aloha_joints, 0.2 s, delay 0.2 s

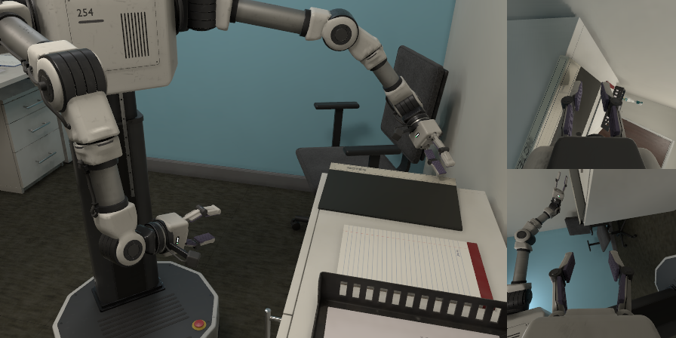R joints 87 -14 76 87 -76 -75, 472 74 53, -23 94 -23, -1 -24 -97, 58. L joints 84 58 46 87 -56 -41, 550 743 69, 83 -14 -53, 53 -8 85, 32. Torso joints 746. Camera 1264 -287 623, -77 46 -45, 51 86 1
[1.459, 1.018, 0.805, 1.514, -0.982, -0.716, 0.34, 1.511, -0.239, 1.318, 1.519, -1.333, -1.305, 0.61, 0.746]

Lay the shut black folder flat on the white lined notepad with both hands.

[1.303, 0.966, 0.707, 1.644, -1.027, -0.707, 0.34, 1.503, -0.247, 1.306, 1.515, -1.324, -1.304, 0.61, 0.746]
